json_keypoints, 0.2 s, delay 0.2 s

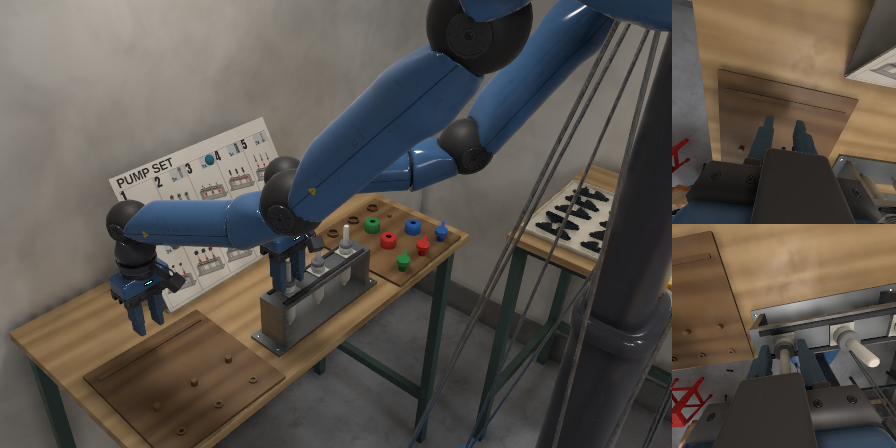R 430 168 935, 0 0 -100, 0 -100 0, 38. L 573 394 887, 0 0 -100, 0 -100 0, 30. Base. Camera -261 859 1710, 53 -64 -55, -76 -65 2
{"right": {"points": [429.9, 168.7, 1054.8, 429.7, 197.3, 934.7, 429.6, 139.4, 934.9]}, "left": {"points": [572.9, 394.6, 1007.5, 573.0, 369.6, 887.5, 573.2, 419.2, 887.4]}, "base": [0.0, 0.0, 0.000]}

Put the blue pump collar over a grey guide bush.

{"right": {"points": [429.2, 168.7, 1061.3, 429.0, 201.1, 941.2, 429.0, 135.5, 941.4]}, "left": {"points": [572.7, 394.5, 1007.4, 573.0, 369.5, 887.5, 573.2, 419.1, 887.4]}, "base": [0.0, -0.1, 0.000]}
